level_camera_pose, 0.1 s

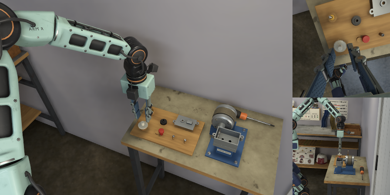R -66 691 594, 1 100 0, 91 -1 -42, 32. Base. Camera 773, -5 71 70, 100 8 0
R484673399501600500591499458032 B500500500

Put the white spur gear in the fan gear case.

R483676398501600500590499457032
